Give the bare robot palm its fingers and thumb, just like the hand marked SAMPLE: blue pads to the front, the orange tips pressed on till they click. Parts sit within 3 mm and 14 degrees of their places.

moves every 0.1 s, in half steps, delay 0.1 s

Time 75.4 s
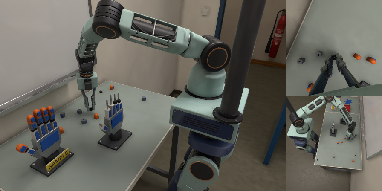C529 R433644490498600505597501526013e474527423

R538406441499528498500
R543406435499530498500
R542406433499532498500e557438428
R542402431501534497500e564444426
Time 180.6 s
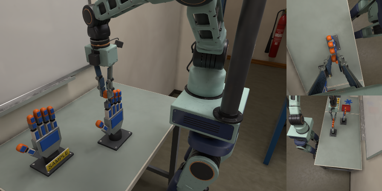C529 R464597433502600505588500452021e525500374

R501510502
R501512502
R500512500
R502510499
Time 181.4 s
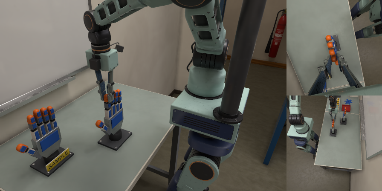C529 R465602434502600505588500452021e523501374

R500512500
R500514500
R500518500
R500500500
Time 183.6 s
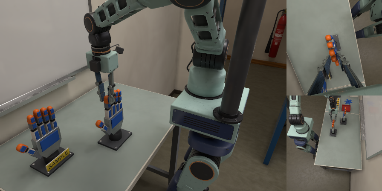C529 R464602434502600505588500452038e523501374

hold
hold
R500492500
R499476498
R500454500
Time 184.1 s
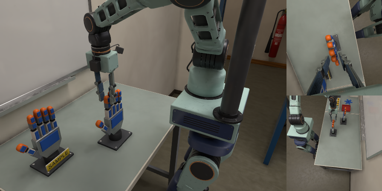C529 R464601434502600505588500452038e524500374

R502432503
R508416516497500499540
R518406534496500501540e524466525
R524406547496500501540
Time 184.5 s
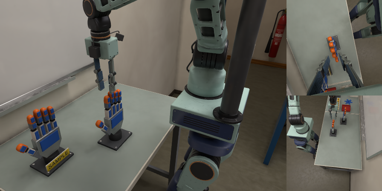C529 R465588435502600504588500452039e529496376

R523416545496500501540
R520430540496500501540
R515452529497500499533
R508470519
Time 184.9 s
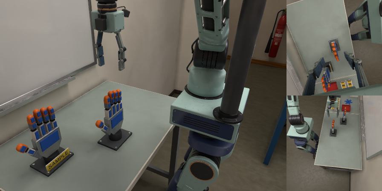C529 R471568445500600500588500452093e533488384

R503488508500500500500
hold
R500500500
hold
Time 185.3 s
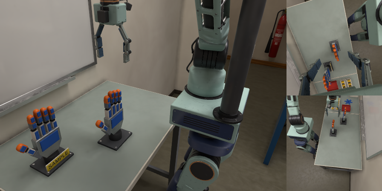C529 R471566447500600500588500452105e533487385

hold
hold
hold
hold
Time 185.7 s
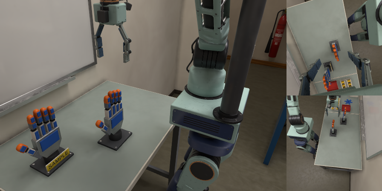C529 R471565447500600500588500452105e533487385

hold
hold
hold
hold
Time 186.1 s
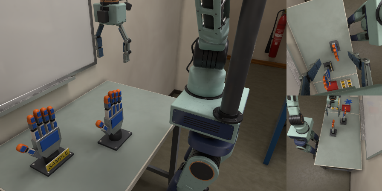C529 R471565447500600500588500452105e533487385

done
